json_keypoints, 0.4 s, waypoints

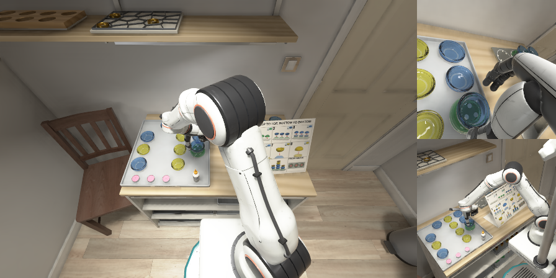R 600 216 100, 0 0 -100, 71 -71 0, 97, tips 21 7 176, 33 125 178, 9 125 178, -14 57 94, -30 55 84. Base. Head 0 50. Camera 19 158 828, 64 0 -77, 0 -100 0
{"arm": {"points": [600.6, 216.5, 220.5, 558.9, 257.3, 100.5, 641.5, 174.9, 100.5], "thumb": [21.2, 7.4, 176.3], "index": [33.5, 125.5, 178.1], "middle": [8.9, 125.2, 178.0], "ring": [-14.4, 57.2, 93.6], "little": [-30.2, 55.2, 84.4]}, "base": [0.0, 0.0, 0.000], "head": [-0.001, 0.881]}

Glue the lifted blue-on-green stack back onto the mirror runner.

{"arm": {"points": [598.5, 220.4, 185.4, 556.9, 261.3, 65.3, 639.7, 178.8, 65.5], "thumb": [21.3, 7.1, 176.2], "index": [33.4, 125.1, 178.0], "middle": [8.8, 126.2, 178.0], "ring": [-14.4, 57.1, 93.6], "little": [-29.9, 55.2, 84.4]}, "base": [0.1, 0.0, 0.000]}
